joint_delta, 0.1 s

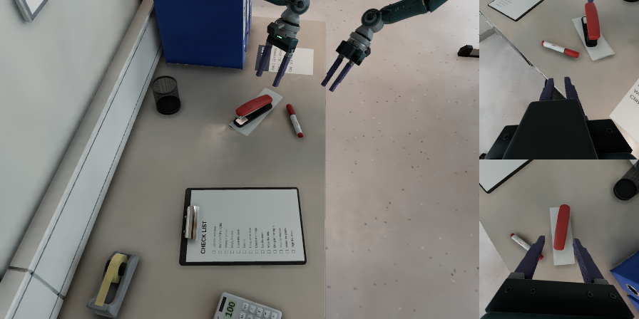R joints 66 24 -114 109 34 -88 -41, 314 -136 131, 40 -27 -87, -61 -79 -3, 58. L joints 41 41 -114 106 -30 -43 93, 262 59 75, 54 -46 -71, -64 -76 0, 22. Torso joints 830. Camera 1210 -101 926, -59 -8 -81, -13 99 0

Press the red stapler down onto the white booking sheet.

R532534536544569508466500 L500500500501501499499500
